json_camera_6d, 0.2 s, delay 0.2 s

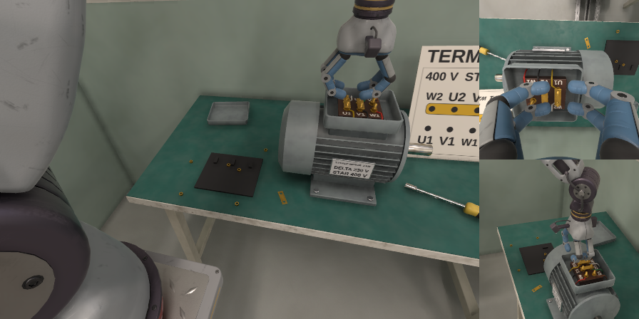R 231 -135 524, 7 73 68, -98 -9 20, 24, tips 18 -20 130, 18 20 130, -18 20 130, -18 -20 130. Base. Camera 535, -7 -73 -68
{"arm": {"position": [0.231, -0.135, 0.524], "rotation": [-0.204, 0.680, -0.704, -0.976, -0.089, 0.197], "gripper": 0.024, "thumb": [0.018, -0.020, 0.130], "index": [0.018, 0.020, 0.130], "middle": [-0.018, 0.020, 0.130], "ring": [-0.018, -0.020, 0.130]}, "base": [0.000, 0.000, 0.000]}

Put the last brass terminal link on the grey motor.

{"arm": {"position": [0.179, -0.103, 0.485], "rotation": [-0.139, 0.680, -0.720, -0.988, -0.043, 0.150], "gripper": 0.024, "thumb": [0.018, -0.020, 0.130], "index": [0.018, 0.020, 0.130], "middle": [-0.018, 0.020, 0.130], "ring": [-0.018, -0.020, 0.130]}, "base": [0.000, 0.000, 0.000]}
